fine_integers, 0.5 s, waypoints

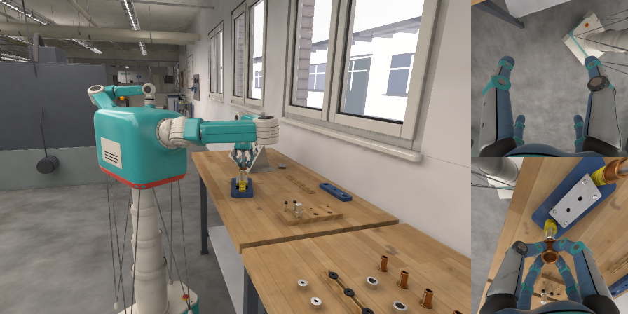R 359 -303 160, -1 -1 -100, 68 -73 1, 19, tips 0 -15 123, 16 0 122, 0 18 123, -17 0 123. L 291 402 278, 0 0 -100, 0 -100 0, 126, tips 0 73 123, 73 0 123, 0 -73 123, -73 0 123. Base. Camera -563 -1126 529, 70 66 -26, 69 -72 1
35925,-30254,15953,29122,11478,-176,1947,0,-1470,12253,1576,0,12243,0,1818,12269,-1690,0,12291,29054,40155,27760,-31397,1,24,12610,0,7273,12311,7280,0,12308,0,-7281,12308,-7280,0,12308,0,0,0

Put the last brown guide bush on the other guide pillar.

35987,-29516,15144,29048,11460,-301,495,0,544,11045,-1224,200,10443,-100,-1272,10083,1413,200,10090,29050,40159,27761,-31398,0,14,12610,0,7273,12311,7281,0,12307,0,-7281,12308,-7280,0,12308,1,0,-5
